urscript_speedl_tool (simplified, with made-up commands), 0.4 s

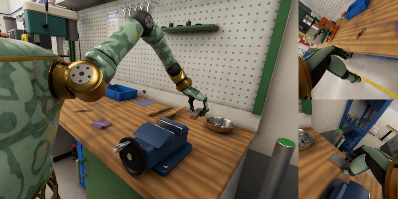R 211 212 609, 17 96 23, 83 -1 -56, 20, tips 13 22 105, 18 54 105, 3 55 105. L -470 233 679, 0 100 0, 22 0 -98, 69, tips 12 1 105, 18 -80 105, 3 -80 106. Camera 1254, 2 27 96, 100 -6 0

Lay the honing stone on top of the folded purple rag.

right: speedl(in_tool([-0.027, -0.234, -0.017, 0.14, -0.01, -0.46]), a=5)
right: rq_move(237)
right: set_thumb([0.000, 0.000, 0.000])
right: set_index([0.000, 0.000, 0.000])
right: set_middle([0.000, 0.000, 0.000])
left: speedl(in_tool([0.000, -0.001, 0.001, 0.00, 0.00, 0.00]), a=5)
left: rq_move(36)
left: set_thumb([0.000, 0.000, 0.000])
left: set_index([0.000, 0.000, 0.000])
left: set_middle([0.000, 0.000, 0.000])
